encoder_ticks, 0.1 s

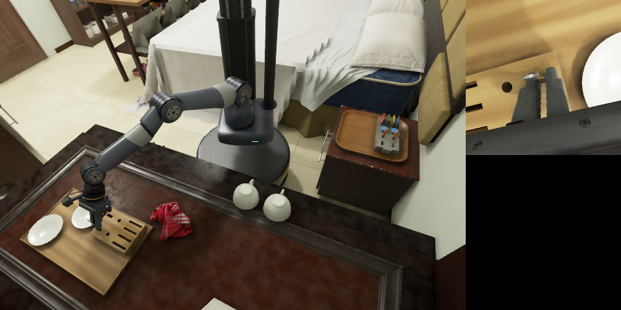R joints 43 76 23 13 53 -27, 659 -498 176, 46 -18 -87, -37 -93 0, 9. Torso joints 165. Base. Camera 1013 107 996, -65 -11 -75, -8 99 -8
2534,2918,2308,2196,2653,1746,9,165,0,0,2048

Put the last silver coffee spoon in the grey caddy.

2534,2917,2310,2196,2652,1746,6,165,0,0,2048
